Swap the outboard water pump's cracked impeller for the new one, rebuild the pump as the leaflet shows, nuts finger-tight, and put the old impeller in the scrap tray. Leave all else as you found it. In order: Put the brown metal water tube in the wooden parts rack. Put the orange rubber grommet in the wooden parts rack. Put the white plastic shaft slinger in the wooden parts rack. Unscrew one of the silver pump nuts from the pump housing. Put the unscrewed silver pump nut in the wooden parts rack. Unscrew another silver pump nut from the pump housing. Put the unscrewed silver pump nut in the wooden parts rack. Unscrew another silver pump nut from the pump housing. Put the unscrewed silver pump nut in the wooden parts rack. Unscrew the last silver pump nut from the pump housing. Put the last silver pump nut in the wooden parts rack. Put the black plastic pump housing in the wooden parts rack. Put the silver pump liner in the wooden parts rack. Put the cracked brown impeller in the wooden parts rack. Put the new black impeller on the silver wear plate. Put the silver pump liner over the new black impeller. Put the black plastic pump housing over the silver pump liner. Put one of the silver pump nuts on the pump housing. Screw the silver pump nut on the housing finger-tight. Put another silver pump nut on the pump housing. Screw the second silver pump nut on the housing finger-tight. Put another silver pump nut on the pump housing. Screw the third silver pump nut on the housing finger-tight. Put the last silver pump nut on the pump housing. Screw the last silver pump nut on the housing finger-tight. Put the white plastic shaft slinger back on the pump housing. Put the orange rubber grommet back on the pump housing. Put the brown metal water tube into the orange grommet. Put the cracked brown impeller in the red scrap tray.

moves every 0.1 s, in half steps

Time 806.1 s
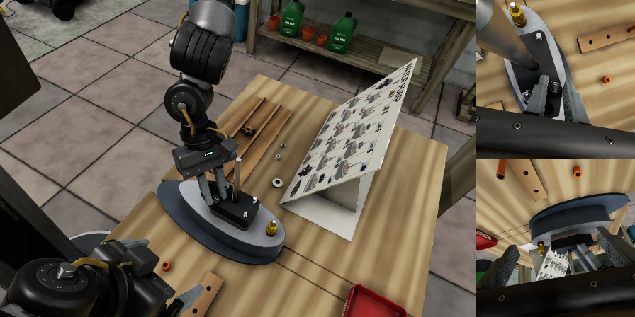C551 R477621292535581547420500559110e428586210 L494633332523590462414500449022e497541410

L500498500500474500500
L500498500500462500500e510484451
L500498500500458500500
L500500500500458500500
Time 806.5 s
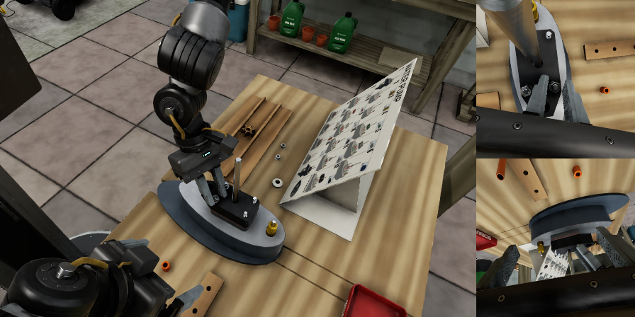C551 R477621292535581547420500559110e428587210 L494633332530590468427500431022e499539402

L502500502500458500500
L502500502502458500500
L502500502502458500500
L502500500500456500500
